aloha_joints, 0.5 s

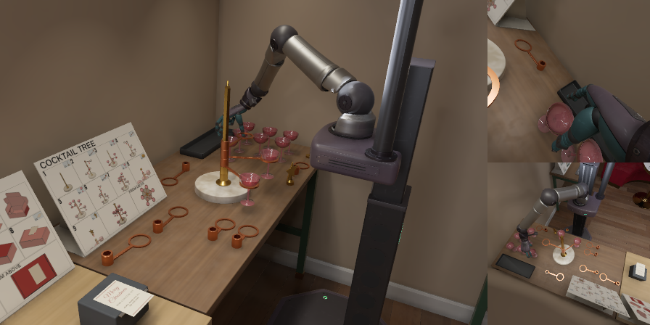R joints 23 67 -22 71 78 49 -110, 615 -269 128, 0 0 -100, 91 41 0, 93, tips 15 -8 124, 23 98 127, 6 102 125, -10 40 66, -21 39 60. Torso joints 779. Base. Camera -151 1326 775, 37 -84 -41, -90 -42 6
[0.406, 1.164, -0.378, 1.237, 1.358, 0.864, -1.928, 0.97, 0.015, -0.008, 0.124, 0.023, 0.098, 0.127, 0.006, 0.102, 0.125, -0.010, 0.040, 0.066, -0.021, 0.039, 0.060, 0.779, 0.000, 0.000, 0.000]

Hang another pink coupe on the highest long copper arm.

[0.418, 1.194, -0.360, 1.233, 1.375, 0.845, -1.961, 0.97, 0.015, -0.008, 0.125, 0.024, 0.102, 0.125, 0.006, 0.102, 0.125, -0.010, 0.041, 0.065, -0.021, 0.039, 0.060, 0.779, 0.000, 0.000, 0.000]
